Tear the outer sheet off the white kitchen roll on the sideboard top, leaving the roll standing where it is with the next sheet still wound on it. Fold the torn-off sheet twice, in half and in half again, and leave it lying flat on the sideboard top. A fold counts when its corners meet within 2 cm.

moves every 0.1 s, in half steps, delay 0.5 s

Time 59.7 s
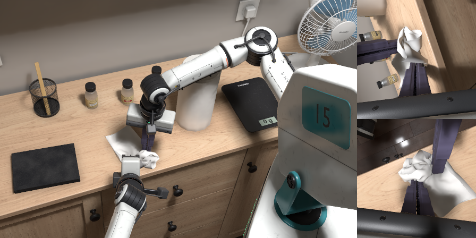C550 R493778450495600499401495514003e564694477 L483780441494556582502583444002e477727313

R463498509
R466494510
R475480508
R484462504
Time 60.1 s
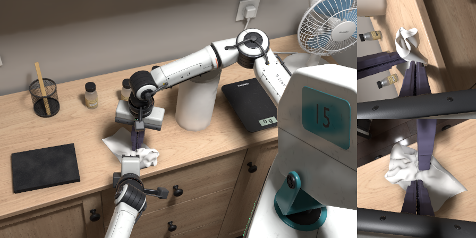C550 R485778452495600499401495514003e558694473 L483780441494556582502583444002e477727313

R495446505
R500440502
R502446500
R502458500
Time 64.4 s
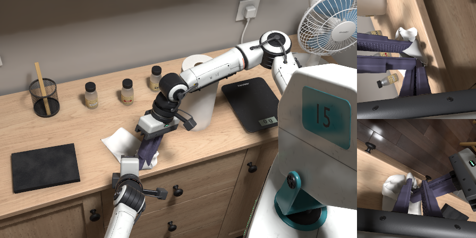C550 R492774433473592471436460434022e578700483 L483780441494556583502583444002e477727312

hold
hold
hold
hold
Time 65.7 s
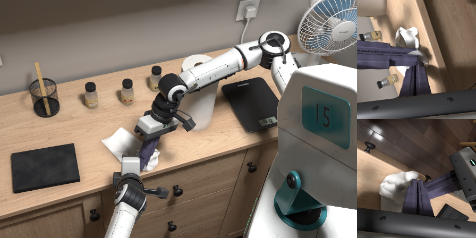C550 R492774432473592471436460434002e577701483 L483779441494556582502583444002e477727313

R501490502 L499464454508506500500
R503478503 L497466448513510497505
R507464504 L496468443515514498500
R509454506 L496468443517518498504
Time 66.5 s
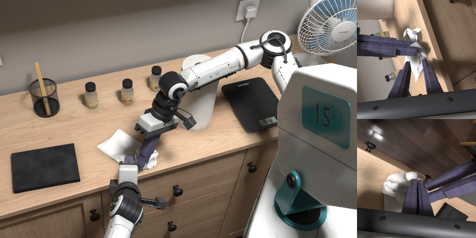C550 R492772433473592471436460434002e578700483 L483770430498552586500586448027e475722299

R507446506500504498500 L497470439517518496504
R505442503501512494500e501468494 L495468437519518497500e511474464
R504438501502520492500 L495470439517518496500e510498453
R502436499502524490500 L498476450513514497500e507512454
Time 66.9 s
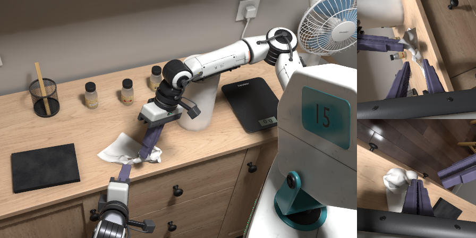C550 R494761434473592471436460434002e581697484 L481763418509540591496592460036e475700288

R502436499505526489500 L499484465509510498500e505516464
R500436500505526489500 L499492481504506499500e502512484
R500436500505528489500 Le500504498
R502436499503528488500
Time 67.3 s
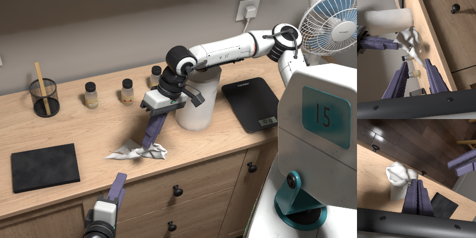C550 R495751435473592473432462437002e582693483 L480757406519528594495596472040e477692284

R502436499503528488500
R502436499505528489500
R502436499505528489500
R502436499504526491500
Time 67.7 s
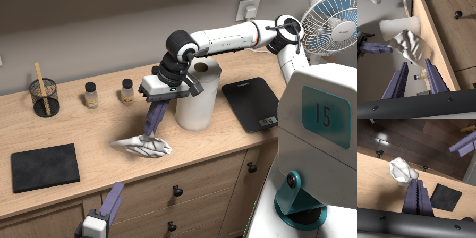C550 R496735435476595481417470453002e578682479 L479753398527521594494598480040e478694276

R502440499504526491500e486458467
R502454499504520493500
R500470500501514494500
R500486500
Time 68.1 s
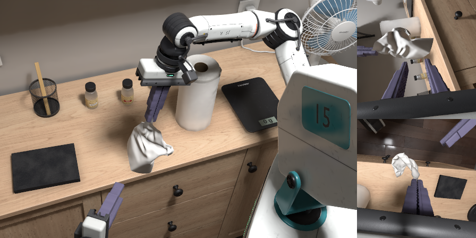C550 R496722435480597488408477469002e575676475 L479753398527521594494598479040e478694276

R500496500
hold
hold
hold
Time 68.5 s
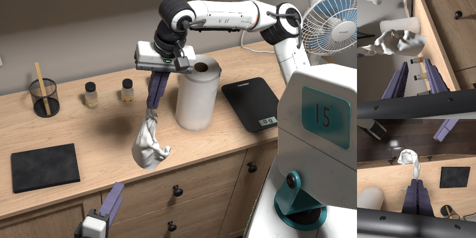C550 R497709435486599494402485487002e571667467 L479753398527521594494598479040e478694277

hold
hold
hold
hold
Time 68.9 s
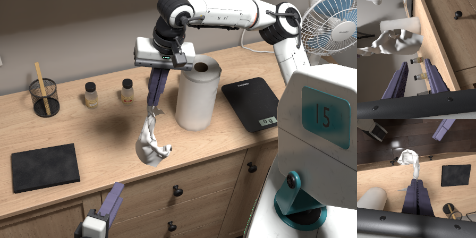C550 R497708435486599494402486488002e571666467 L479753398527521594494598479040e478694276

hold
hold
hold
hold
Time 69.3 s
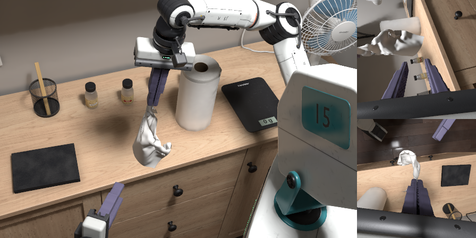C550 R497708435486599494402486488002e571666467 L479753398527521594494598479040e478694276

hold
R500500500500496500500 L509496504499502489497
R500500500500492500500 L518488509494502476496
R500500502500484500500 L529480518489504462500e498482524
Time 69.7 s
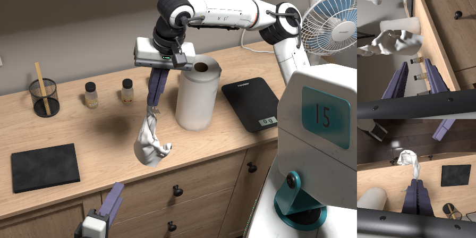C550 R497708435486599494402486488002e571666467 L479753398527521594494598479040e478694276

R500500500500476500500 L542474523486506449500e497484530
R500500500500474500500 L546472524484506442500e496488532
R500500500500472500500 L546468524484508440496e496492532
R500500500500470500500 L546468524484508440500e496496534
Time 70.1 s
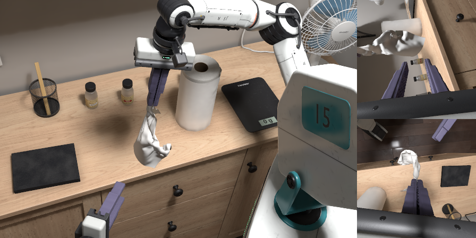C550 R497708435486599494402486485002e571667467 L481752399530521593503597477040e478693278

R500500500500470500500 L545470526484506440500e494504532
R500500500500472500500 L542474531483506444500e492512531
R500500500500472500500 L537482534484506449500e492514539
R500500500500472500500 L534492537487504453500e492522539
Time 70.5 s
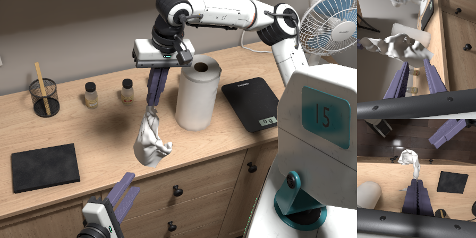C550 R497708435488599491406486469002e570668468 L489747403540518590535588467032e478690283

R500500500500474500500 L529498540489504460500e491536535
R500500500502480500500 L521498532493502469500
R500500500502488500500 L513498522497502481500
R500500500500494500500 L508500510498500491500
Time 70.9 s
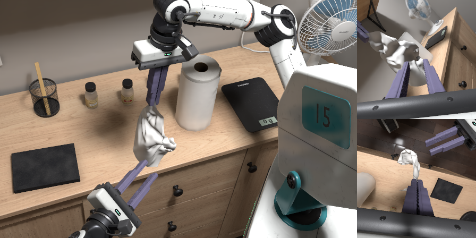C550 R497708435490599489416486447002e568669468 L500740410552508585568556453032e476691293

R500500500
L498500500500500500500
hold
L500500500
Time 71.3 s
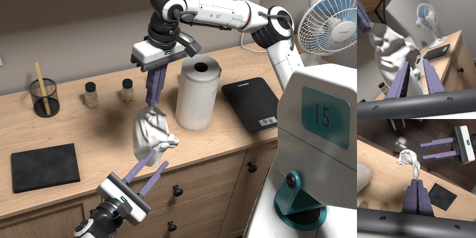C550 R497708435492599488425486436002e567670468 L504740417554501584578537449032e475696298

hold
hold
hold
hold
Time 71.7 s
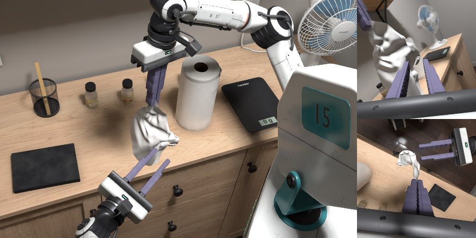C550 R497708435492599487426486435002e567670468 L505740418555500584578535449032e475697300

hold
L506502508500500500496
L512504518500500500494
L516506525
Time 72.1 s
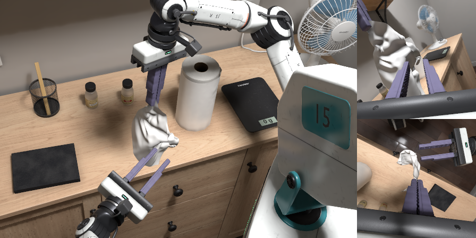C550 R497708435492599488426486435002e567670468 L505740418555500584578535449032e475697300

L518506527
L519502530
L519500530
L518500527
L518500527
L516500525
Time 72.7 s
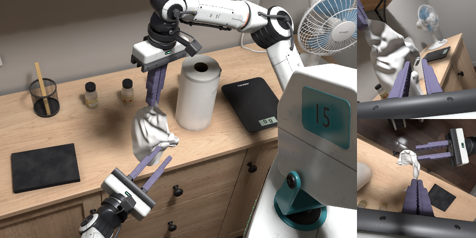C550 R497708435492599488426486435002e567670468 L508741422555500584578535449026e475699304

L513500522
L507500512
hold
hold
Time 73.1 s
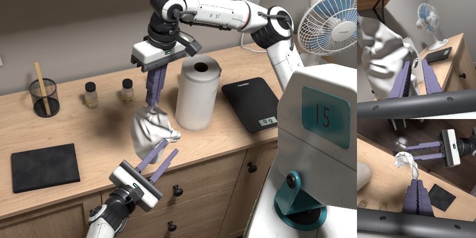C550 R497708435492599488426486435002e567670468 L512741428555500584578535449026e475700309

L500500500500500500474
L500500500
hold
hold
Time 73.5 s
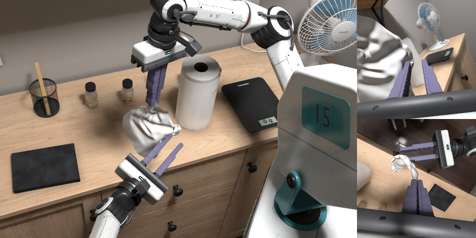C550 R497708435492599488426486435002e567670468 L514741432555500584578535449026e475701311

hold
hold
hold
hold
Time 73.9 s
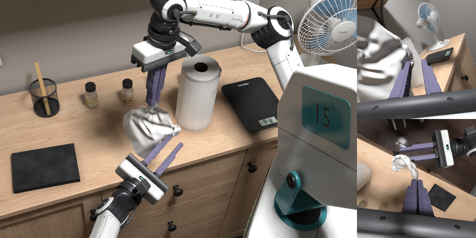C550 R497708435492599488426486435002e567670468 L514741432555500584578535449003e475701311

hold
hold
hold
hold
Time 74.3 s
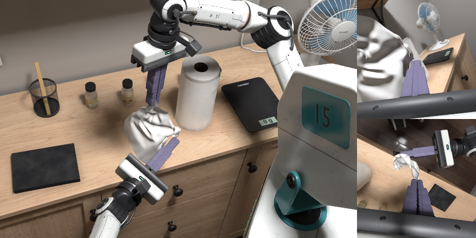C550 R497708435492599488426486435002e567670468 L514741432555500584578535449000e475701311

hold
hold
hold
L493500488500500500517
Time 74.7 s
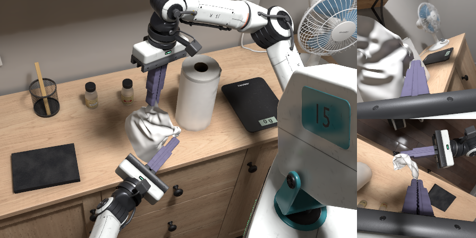C550 R497708435492599488426486435002e567670468 L514741432555500584578535449000e475701311

L484500475500500500530
L474500463
L473500454503502497531
R501494496 L476504455513506491500
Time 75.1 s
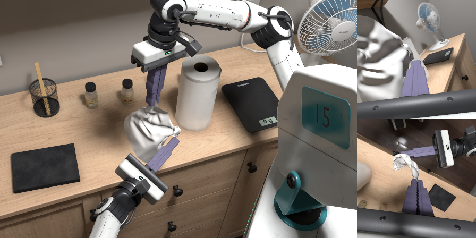C550 R497708435492599488426486435002e567670468 L514741432555500584578535449000e475701311

R504488491 L483508463522510485500
R506478485 L489514468532514479500
R509472480 L493514471539516475503
R510468478 L495514472542518473500
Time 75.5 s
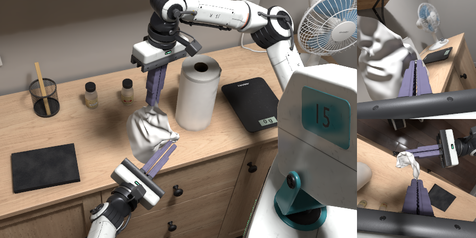C550 R497708435492599487426486435002e567670468 L510741426555500584578535449026e475700305

R510468478 L495514472539518475500
R506476483 L499506481535516476500
R503484488 L502494492532512479500
L508482508525510484500
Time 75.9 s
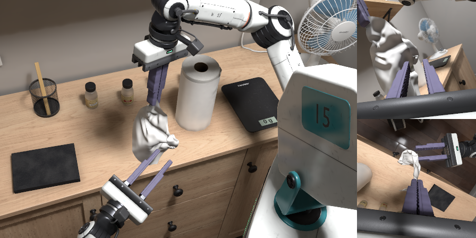C550 R498704433492599488426486435002e567668466 L507743417560477577579535449034e475717307

R502498499 L512474519518508488500
L510474519513506491500
L507480514510504494500
hold
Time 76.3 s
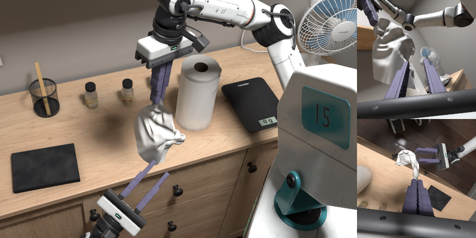C550 R499699429492599488426486435002e566666464 L506745413562450560578535448034e479732315

L501498502
L500500500500498498500
hold
L500500500500500500500
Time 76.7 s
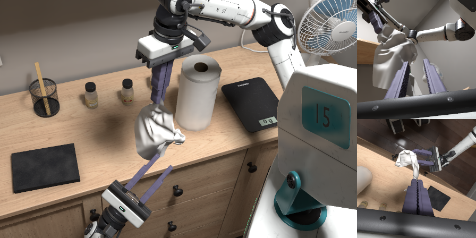C550 R500698428492599488426486435002e566665464 L507740415560436548578535448034e485740325

hold
hold
hold
hold
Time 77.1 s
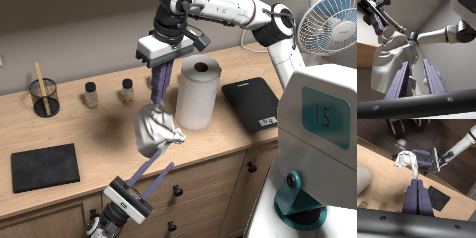C550 R500698428492599488426486435002e566665464 L508739416559434546579535449034e486741327

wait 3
L504494507500500500497
L509486515500500500494
L512480518
L514480518
L514480516
L513482514
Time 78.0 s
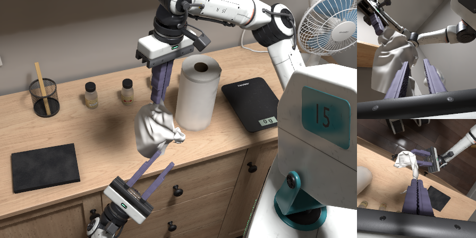C550 R500698428492599488426486435002e566665464 L508739416559434546579535449034e486741327

L514484512
L514486510
L513488507
L511490505
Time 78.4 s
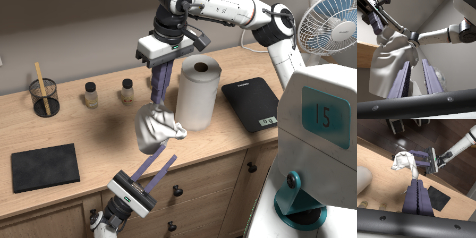C550 R500698428492599488426486435002e566665464 L511735420559434546578535449028e486738328

hold
L502500500
hold
hold
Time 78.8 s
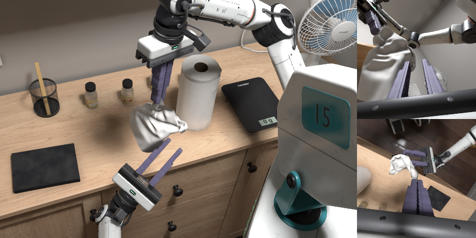C550 R500698428492599488426486435002e566665464 L514732422559434546579535449028e485737329

hold
L500500500
hold
hold
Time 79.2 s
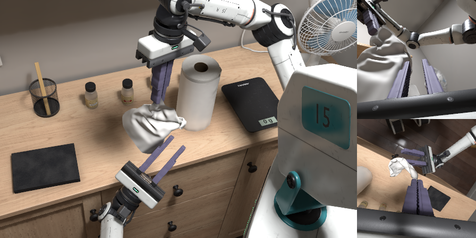C550 R500698428492599488426486435002e566665464 L515731423559434546579535449028e485736329

hold
hold
hold
L495506488498500501503
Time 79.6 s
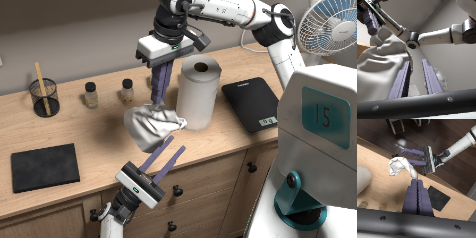C550 R500698428492599488426486435002e566665464 L515731423559434546579535449028e485736329

L488512474494498500507
L478520457489496501500e475486452
L471526445487494503508e471478435
R500500502500504500500 L467524442484492504500e471472429
R499500504500512500500 L464514447480492505500
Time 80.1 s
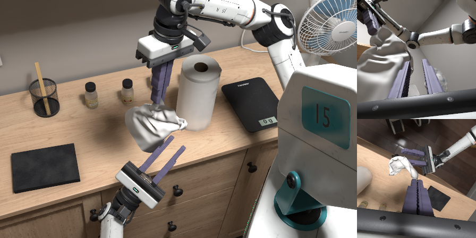C550 R500698428492599488426486435002e566665464 L515731423559434546578535449028e485736329

R500500508502524499500e511490499 L459490465471490507500
R501502513502532499500e513488499 L455468480463486509500
R501502513502536499500e512492501 L453454490458484510500
R500504515502538499500e510494501 L452450494456484510500
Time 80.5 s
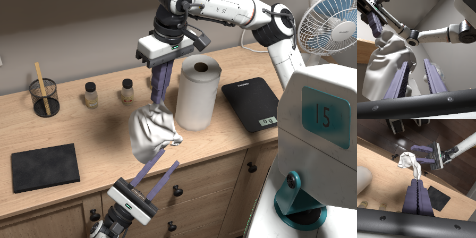C550 R500698428492599488425486435002e566666464 L509736411558440555580531449036e479732314

R500504515502540499500e511494499 L452450496456484510500e512394429
R501502513500540498500e511494499 L453450498458484510500e521408433
R501502513500540498500e509492498 L467454508465484508500
R500504515502540499500 L485458519471488507500
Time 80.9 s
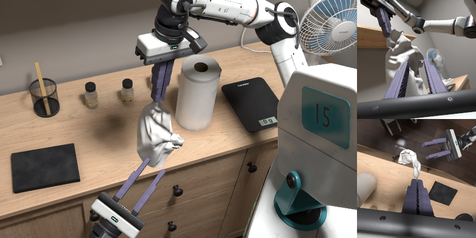C550 R500698430490599491412487453002e568664464 L499731406554461575584523451036e474713296

R500504515502540499500 L502466532478492505500
R501502513502540499500 L511468540484494504500
R501502513502540499500 L514470543486494505500
R500504515502538499500 L514472541486494505500
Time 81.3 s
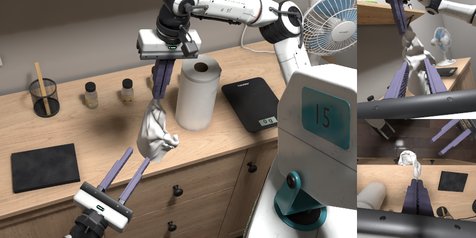C550 R500699433490599494403489478002e570663464 L490721406547487587588515455036e476696284

R503502513502536500500 L511476532489494501500
R501502513502534500500 L507484520494496500500
R500502508500526498500 L504492509496498501500
R501502504500518498500
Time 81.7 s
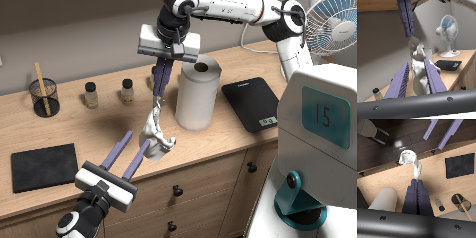C550 R500699436490599499401490508002e571661463 L491713413541502591590511459036e480682284

Re505494495
hold
hold
R500500502
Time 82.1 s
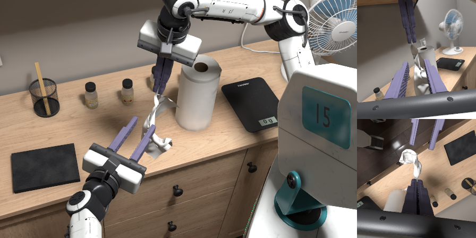C550 R501700439491599503407490535002e572660462 L493709419538510592592510461036e483674289

hold
R500500500500502500500
hold
hold
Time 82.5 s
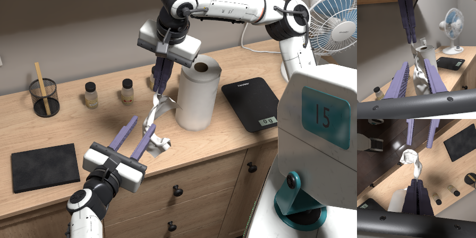C550 R501700439491599504408490539002e573659461 L493709419538510592592510461036e483674289

hold
hold
hold
hold
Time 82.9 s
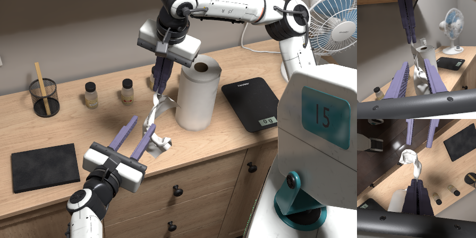C550 R501700439491600504409490539002e573659462 L493709419538510592592510461036e483674289

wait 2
L505502512
L508502525
L512504534
L512504536
L513504536
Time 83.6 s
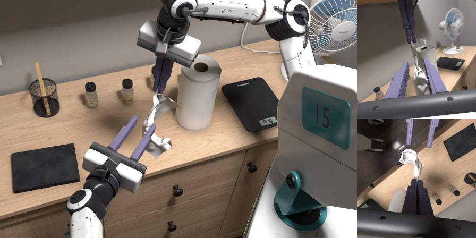C550 R501700439491599504409490539002e573659461 L493709419538510592592510461036e483674289

L512502536
L510504534
L512504528
L506500516
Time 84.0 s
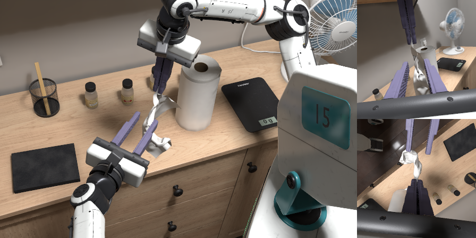C550 R501700439491599504409490539002e573659461 L495710425538510592592510461036e482675295

hold
hold
L498502500500500500473
L500502500
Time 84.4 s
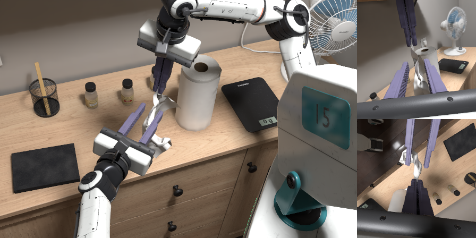C550 R501700439491599504409490539002e573659461 L497710431538510592592510461036e482676300

hold
hold
hold
hold
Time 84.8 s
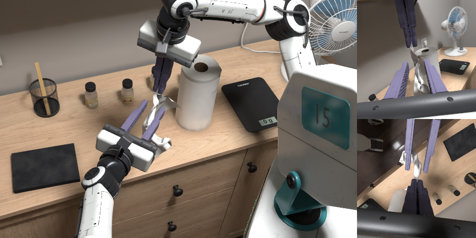C550 R501700439491599504409490539002e573659461 L498710433538510592592510461036e482676302

hold
L497508497
L496516493
L494522490
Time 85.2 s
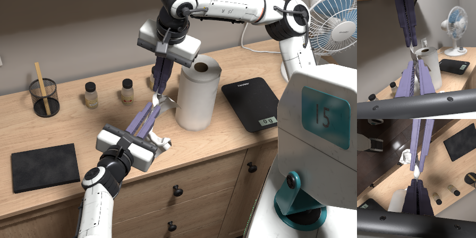C550 R501700439491599504409490539002e573659461 L498711433538510592592510461008e481676302

L492524490
L492526490
L494526490
L494524492
